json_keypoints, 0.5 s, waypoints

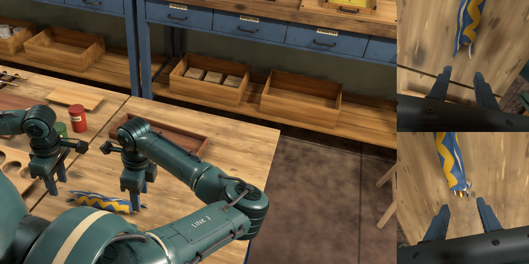R 438 -83 56, 0 0 -100, 99 12 0, 45. L 400 133 56, 1 0 -100, -99 -13 0, 38. Base. Camera -148 -415 816, 74 23 -63, 33 -94 4
{"right": {"points": [437.7, -83.5, 176.0, 405.4, -87.4, 56.0, 470.3, -79.4, 56.1]}, "left": {"points": [399.2, 133.2, 175.6, 371.1, 129.2, 55.5, 428.6, 136.4, 55.8]}, "base": [0.0, 0.0, 0.000]}

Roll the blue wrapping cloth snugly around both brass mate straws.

{"right": {"points": [430.8, -61.7, 196.6, 395.8, -66.1, 76.6, 465.6, -57.5, 76.6]}, "left": {"points": [389.2, 132.0, 198.0, 359.9, 128.0, 78.0, 419.2, 135.5, 78.1]}, "base": [0.0, 0.1, 0.000]}
